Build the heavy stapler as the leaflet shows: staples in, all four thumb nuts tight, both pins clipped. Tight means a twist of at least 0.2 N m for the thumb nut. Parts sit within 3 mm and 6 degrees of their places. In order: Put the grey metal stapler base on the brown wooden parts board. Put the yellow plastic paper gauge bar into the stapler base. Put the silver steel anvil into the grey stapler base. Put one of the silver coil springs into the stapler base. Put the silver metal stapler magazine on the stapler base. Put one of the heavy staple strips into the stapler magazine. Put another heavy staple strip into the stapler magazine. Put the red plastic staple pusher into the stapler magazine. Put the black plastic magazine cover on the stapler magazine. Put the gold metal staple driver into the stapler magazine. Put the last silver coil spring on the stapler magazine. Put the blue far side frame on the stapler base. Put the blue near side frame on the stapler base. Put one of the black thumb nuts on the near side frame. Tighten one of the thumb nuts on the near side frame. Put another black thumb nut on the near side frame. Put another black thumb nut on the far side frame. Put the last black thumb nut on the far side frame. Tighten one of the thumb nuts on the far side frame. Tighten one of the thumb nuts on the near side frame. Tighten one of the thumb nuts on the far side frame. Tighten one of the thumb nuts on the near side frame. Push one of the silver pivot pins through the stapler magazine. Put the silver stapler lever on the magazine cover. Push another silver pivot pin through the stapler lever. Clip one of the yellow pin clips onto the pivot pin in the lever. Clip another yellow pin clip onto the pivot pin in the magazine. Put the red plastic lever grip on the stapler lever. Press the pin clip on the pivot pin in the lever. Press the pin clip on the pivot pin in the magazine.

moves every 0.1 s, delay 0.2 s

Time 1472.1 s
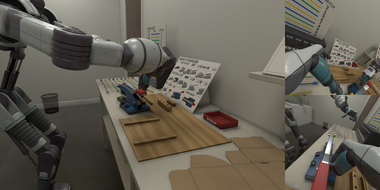C517 R502570494474596495467496594002t522542653i524574655m509554593e448505400 L476538593528544415405500469083t522514652i521375654m509445593e345485693

Re499497499
R499502500
R499501500
hold
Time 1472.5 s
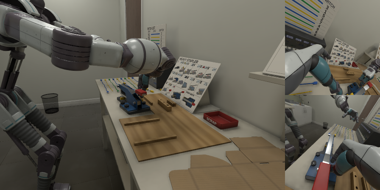C517 R502571494474596495467496594002t522542653i524574655m509554593e448505399 L476538593528544415405500469083t522514652i521375654m509445593e345485693

R500501499
R500501499
R500502499
hold
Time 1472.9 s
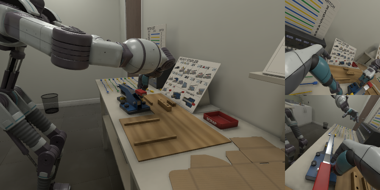C517 R501571494474596495467496594002t522542653i524574655m509554593e448505399 L476538593528544415405500469083t522514652i521375654m509445593e345485693

R501501500
R500501501
R500502501
hold
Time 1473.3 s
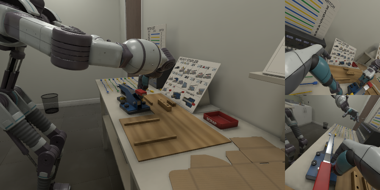C517 R501572494474596495467496594002t522542653i524574655m509554593e448505399 L476538593528544415405500469083t522514652i521375654m509445593e345485693

R500502500
hold
R499503500t499499500
hold
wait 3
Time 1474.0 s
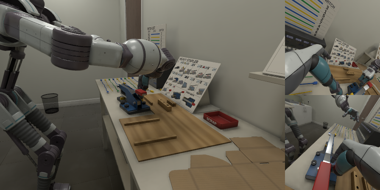C517 R501572494474596494467497594002t521542653i524574655m509554593e448505399 L476538593528544415405500469083t522514652i521375654m509445593e345485693

hold
hold
Rt499499500
hold
hold
hold
hold
hold
hold
hold
hold
hold
Rt499500500
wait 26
Rt499500501
hold
hold
hold
hold
Rt499499500
Rt499499499
hold
hold
hold
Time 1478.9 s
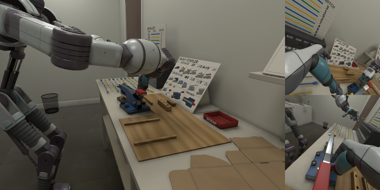C517 R501572494474596494467497594002t521542654i524574655m509554593e448505399 L476538593528544415405500469083t522514652i521375654m509445593e345485693

hold
hold
hold
hold
hold
hold
hold
hold
hold
Rt500499501
hold
hold
hold
hold
hold
hold
Rt499499500
hold
hold
hold
hold
hold
hold
hold
hold
hold
hold
hold
hold
hold
hold
hold
hold
hold
hold
Rt499499500
hold
hold
hold
hold
hold
hold
hold
hold
hold
hold
hold
hold
hold
hold
hold
hold
hold
hold
hold
hold
Rt499500500
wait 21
Rt500499500
hold
hold
R500502500
hold
R500501500
Rt499500501
R500500500
R500500500
R500500500
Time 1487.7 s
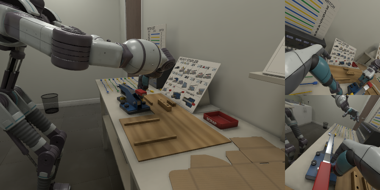C517 R501572494474596494467497594002t522542653i524574655m509554593e448505399 L476538593528544415405500469083t522514652i521375654m509445593e345485693

R500500500
hold
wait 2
R500501500t500499499
hold
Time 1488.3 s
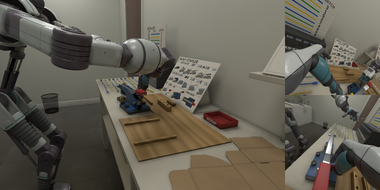C517 R501571494474596494467497594002t521542654i524574655m509554593e448505399 L476538593528544415405500469083t522514652i521375654m509445593e345485693

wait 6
Rt500500501
hold
hold
hold
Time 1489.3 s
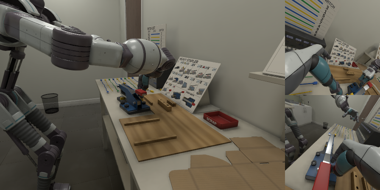C517 R501571494474596495467496594002t521542653i524574655m509554593e448505399 L476538593528544415405500469083t522514652i521375654m509445593e345485693

hold
hold
hold
Rt500499500
hold
hold
hold
hold
hold
hold
hold
Rt500499500
hold
hold
hold
hold
hold
Rt501499500
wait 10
Rt499500500
hold
hold
hold
hold
hold
Rt500500501
hold
hold
hold
Rt500499500
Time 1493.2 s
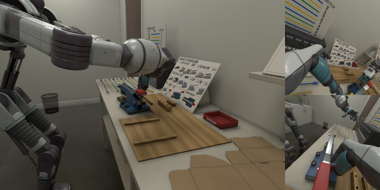C517 R501571494474596494467497594002t521542654i524574655m509554593e448505399 L476538593528544415405500469083t522514652i521375654m509445593e345485693

hold
hold
hold
Rt500499500
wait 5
Rt500498500
hold
hold
R501500500
hold
R500499500t500499500
hold
Rt500501500
R500499500
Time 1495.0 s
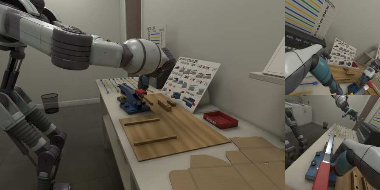C517 R502571494474596495467496594003t521541653i524574655m509554593e448505399 L476538593528544415405500469083t522514652i521375654m509445593e345485693

R500498500
hold
R500499500
R500499500
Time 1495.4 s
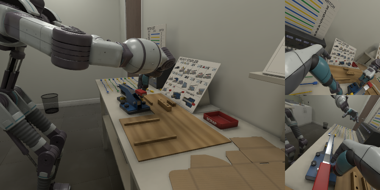C517 R501571494474596495467496594002t521542653i524574655m509554593e448505399 L476538593528544415405500469083t522514652i521375654m509445593e345485693

R500498500
hold
R500499500
hold
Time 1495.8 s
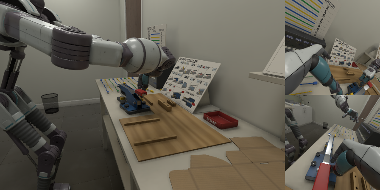C517 R501570494474596495467496594002t521542653i524574655m509554593e448505399 L476538593528544415405500469083t522514652i521375654m509445593e345485693

R501499501
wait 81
R501499500
R501498500
R502496501
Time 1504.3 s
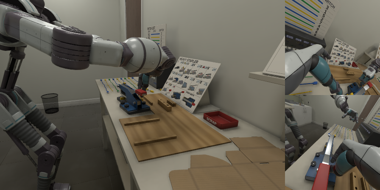C517 R502570495474596495467496594002t521542653i524574655m509554593e448505399 L476538593528544415405500469083t522514652i521375654m509445593e345485693

R502496501
R503494502
R503494502
R504492502
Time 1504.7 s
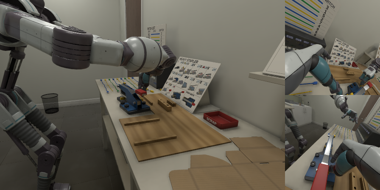C517 R502568495474596495467496594002t521542653i524574655m509554593e449504400 L476538593528544415405500469083t522514652i521375654m509445593e345485693

R504491502
R506487503e504492503
R507485503
R508484503
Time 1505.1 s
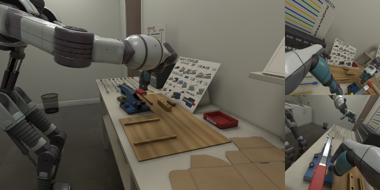C517 R504565496474596495467496594002t521542653i524574655m509554593e449503401 L476538593528544415405500469083t522514652i521375654m509445593e345485693

R507485502
R508484501500503498500
R509483499500506497500
R508484495500509495500
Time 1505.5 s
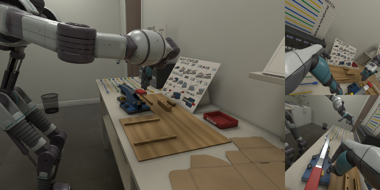C517 R507559497474596495467496594002t521542653i524574655m509554593e451500403 L476538593528544415405500469083t522514652i521375654m509445593e345485693

R507485491500512493500
R506486489500515492500e484487474
R506487489500514493500
R504491493501509495500
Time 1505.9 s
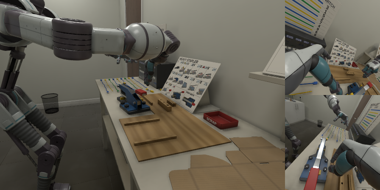C517 R510553495480598497478499598002t521542653i524574655m509554593e449497398 L476538593528544415405500469083t522514652i521375654m509445593e345485693

hold
hold
hold
hold
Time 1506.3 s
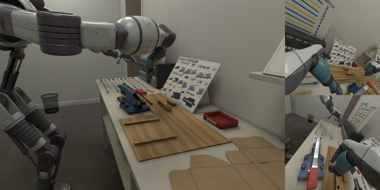C517 R512549492487599500492499600002t521542653i524574655m509554593e444494391 L476538593528544415405500469083t522514652i521375654m509445593e345485693

hold
hold
hold
R503495495499506497500t500497500i500503500
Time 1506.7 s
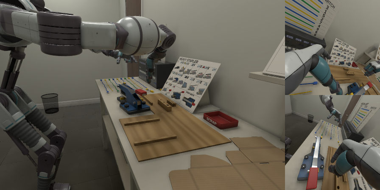C517 R512549492487599500492499600002t521542653i524574655m509554593e444494391 L476538593528544415405500469083t522514652i521375654m509445593e345485693

R506490491499512494500t500494500i499506500
R507486487500515493500t500490500i499509500
R505486487500515493500t500489500i498511500
R502487485500515494500t500488500i498512500
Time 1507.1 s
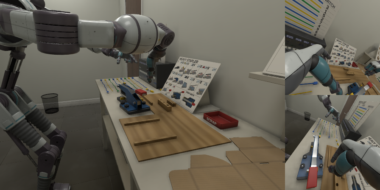C517 R514547491490600499499501600006t521539653i524577655m509554593e442493388 L476538593528544415405500469083t522514652i521375654m509445593e345485693

R497489482500515495500t500488500i498512500
R490492477500516497500t500488500i499511500e471488473
R485492473500517498500t500488500i499511500
R483492470500517499500t500488500i500511500
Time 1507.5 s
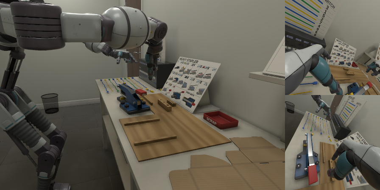C517 R515542485498600500521500598026t521526653i522591655m509554593e434489380 L476538593528544415405500469083t522514652i521375654m509445593e345485693

R482495469500516500500t500488500i500511500
R482494470500516500500t500489500i500511500
R483494470500516500500t500489500i500511500
R483493470500516501500t500489500i500511500
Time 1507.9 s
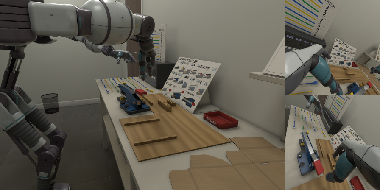C517 R508539473500600500543500590047t521512653i521604655m509554593e420485369 L476538593528544415405500469083t522514652i521375654m509445593e345485693

R483492470500516501500t500488500i500511500
R482492470500516500500t500488500i500511499
R482492470500517500500t501489499i501510498
R483492470500517500500i501507498
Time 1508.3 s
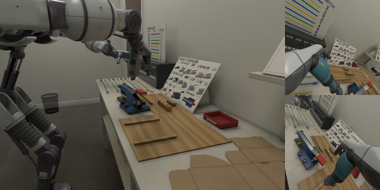C517 R501536461499600500563500578069t521497653i521619655m509554593e406482360 L476538593528544415405500469083t522514652i521375654m509445593e345485693

R484492470500516500500
R484493471500515500500
R485494474499514500500
R488496481499511500500
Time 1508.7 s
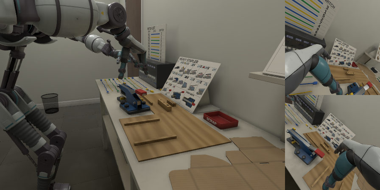C517 R494533449500600501579500561084t522487652i522629653m509554593e391479354 L476538593528544415405500469083t522514652i521375654m509445593e345485693

R492497489500507501500
R497499495500504501500
hold
hold
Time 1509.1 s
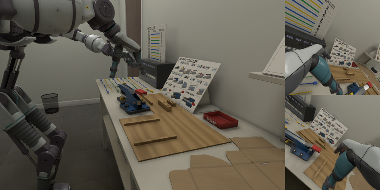C517 R489531441500600501588500548085t522487652i522630653m509554593e381476352 L476538593528544415405500469083t522514652i521375654m509445593e345485693

hold
hold
hold
hold
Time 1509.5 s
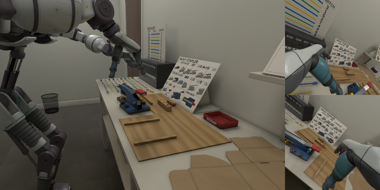C517 R489531440499600500589500546085t522487652i522630653m509554593e380476351 L476538593528544415405500469083t522514652i521375654m509445593e345485693

hold
hold
hold
hold
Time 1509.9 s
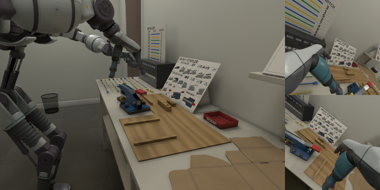C517 R489531440499600500589500546085t522487652i522630653m509554593e380476351 L476538593528544415405500469083t522514652i521375654m509445593e345485693

hold
hold
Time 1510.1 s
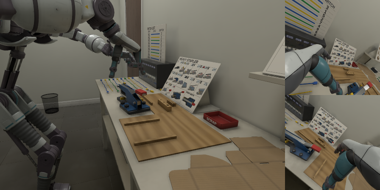C517 R489531440499600500589500546085t522487652i522630653m509554593e380476351 L476538593528544415405500469083t522514652i521375654m509445593e345485693

hold
hold
hold
hold
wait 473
done
